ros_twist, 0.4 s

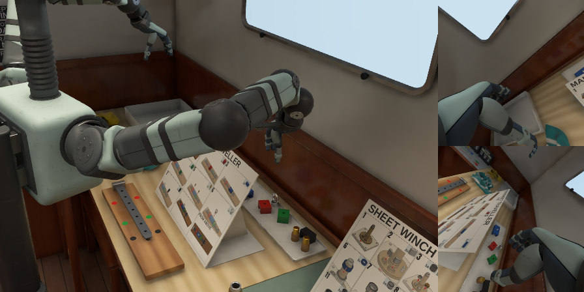R 485 -344 1139, 0 1 -100, 57 82 0, 58, tips 13 4 104, 18 75 105, 3 75 105, -10 75 102. L 522 191 1279, 0 0 -100, -100 0 0, 81, tips 13 10 103, 18 -89 104, 3 -89 105, -11 -90 102. Base. Camera -324 -955 1660, 63 63 -45, 72 -70 3

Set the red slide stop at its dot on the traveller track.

right_twist: {linear: {x: 0.000, y: 0.001, z: 0.001}, angular: {x: 0.00, y: 0.00, z: 0.00}}
right_gripper: {position: 0.058}
right_thumb: {thumb_x: 0.000, thumb_y: 0.000, thumb_z: 0.000}
right_index: {index_x: 0.000, index_y: 0.000, index_z: 0.000}
right_middle: {middle_x: 0.000, middle_y: 0.000, middle_z: 0.000}
right_ring: {ring_x: 0.000, ring_y: 0.000, ring_z: 0.000}
left_twist: {linear: {x: 0.000, y: 0.002, z: 0.000}, angular: {x: 0.00, y: 0.00, z: 0.00}}
left_gripper: {position: 0.081}
left_thumb: {thumb_x: 0.000, thumb_y: 0.000, thumb_z: 0.000}
left_index: {index_x: 0.000, index_y: 0.000, index_z: 0.000}
left_middle: {middle_x: 0.000, middle_y: 0.000, middle_z: 0.000}
left_ring: {ring_x: 0.000, ring_y: 0.000, ring_z: 0.000}
cmd_vel: {linear: {x: 0.201, y: 0.060}, angular: {z: 0.242}}
